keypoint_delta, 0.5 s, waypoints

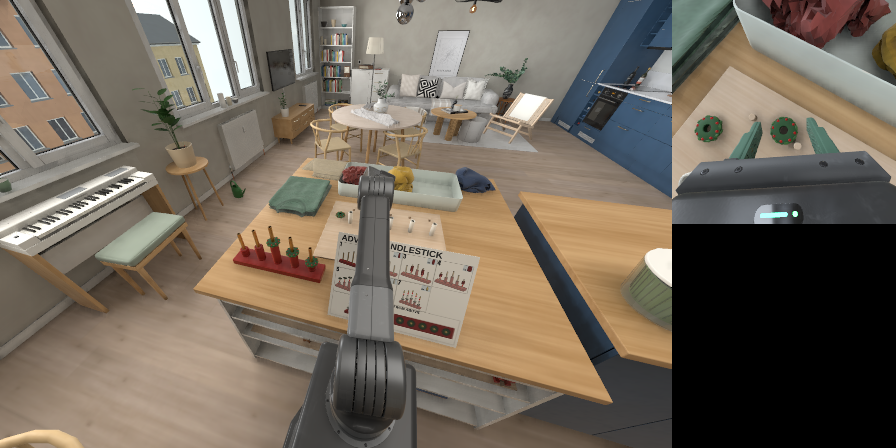R 168 679 992, -22 83 52, 92 0 39, 64. Base. Head 15 40. Camera 755, 0 65 76, 100 0 0

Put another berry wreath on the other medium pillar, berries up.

R495547500500500500500501500 B500500500 E499500
